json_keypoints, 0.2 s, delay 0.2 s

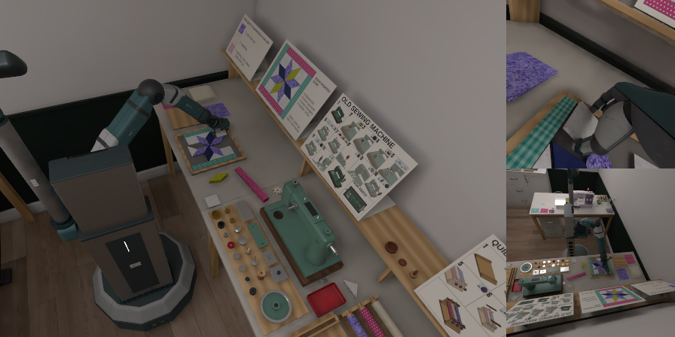R 341 -586 38, 28 1 -96, 5 -100 0, 36, tips 15 12 124, 15 82 125, 7 44 69. Base. Camera -906 -142 1247, 58 -31 -75, -40 -91 7
{"arm": {"points": [307.5, -588.0, 153.2, 339.6, -558.3, 38.0, 342.3, -614.4, 38.0], "thumb": [14.9, 11.6, 124.4], "index": [14.7, 82.0, 125.4], "middle": [6.6, 43.5, 68.8]}, "base": [0.0, 0.0, 0.000]}

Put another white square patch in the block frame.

{"arm": {"points": [308.3, -587.6, 147.2, 342.3, -565.5, 32.3, 344.0, -607.1, 32.4], "thumb": [15.1, 15.3, 124.3], "index": [15.4, 78.9, 125.4], "middle": [6.6, 43.5, 69.5]}, "base": [-0.1, 0.0, 0.000]}
